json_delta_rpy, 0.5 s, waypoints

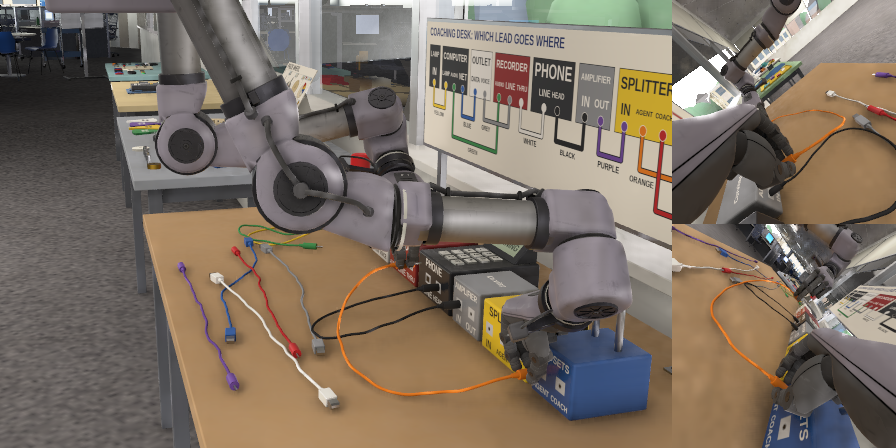R 473 -153 844, 14 25 -96, -20 95 22, 14, tips 16 33 123, 22 63 125, 5 61 125, -12 43 56, -28 40 51. L 364 115 910, 3 -22 -98, -11 97 -22, 6, tips 15 -36 124, 21 -58 125, 5 -57 125, -12 -43 56, -28 -40 51. Base. Camera 119 -1088 1291, 11 96 -26, 99 -12 0

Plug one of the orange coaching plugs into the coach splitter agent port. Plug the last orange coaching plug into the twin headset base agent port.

{"right": {"position": {"x": -5.9, "y": -0.3, "z": -3.0}, "rotation": {"roll": -0.1, "pitch": -0.5, "yaw": -0.7}, "grip": 0.00, "thumb": {"thumb_x": -0.9, "thumb_y": -1.0, "thumb_z": 1.2}, "index": {"index_x": -0.1, "index_y": -5.5, "index_z": 0.6}, "middle": {"middle_x": 0.0, "middle_y": -1.0, "middle_z": 0.4}, "ring": {"ring_x": 0.0, "ring_y": -2.8, "ring_z": 9.6}, "little": {"little_x": 1.0, "little_y": -2.8, "little_z": 8.7}}, "left": {"position": {"x": -0.4, "y": 0.2, "z": 0.1}, "grip": 0.00, "thumb": {"thumb_x": 2.8, "thumb_y": -21.5, "thumb_z": -8.6}, "index": {"index_x": -1.0, "index_y": 11.7, "index_z": -4.7}, "middle": {"middle_x": 0.0, "middle_y": 10.5, "middle_z": -5.2}, "ring": {"ring_x": 0.1, "ring_y": 0.0, "ring_z": -0.1}, "little": {"little_x": 0.4, "little_y": 0.7, "little_z": 0.5}}, "base": {"forward": -0.1, "left": 0.1, "turn_left": 0.0}}
